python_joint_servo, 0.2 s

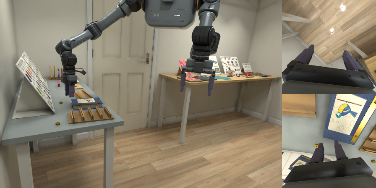R joints 18 50 -29 67 -66 -32 99, 414 -491 69, 2 -1 -100, 39 92 0, 36. L joints 26 -4 8 80 -27 -107 20, 565 234 227, 0 0 -100, 0 100 0, 94. Torso joints 698. Base. Camera 1318 237 397, -92 -28 -27, -31 95 6
right.servo_j([0.311, 0.874, -0.502, 1.162, -1.157, -0.564, 1.723])
right.gripper.move(0.036)
left.servo_j([0.451, -0.074, 0.147, 1.396, -0.464, -1.864, 0.346])
left.gripper.move(0.094)
torso.move(0.698)
base.move(0.000, 0.000, 0.000)

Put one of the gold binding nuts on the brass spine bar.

right.servo_j([0.385, 0.891, -0.548, 0.997, -1.140, -0.478, 1.463])
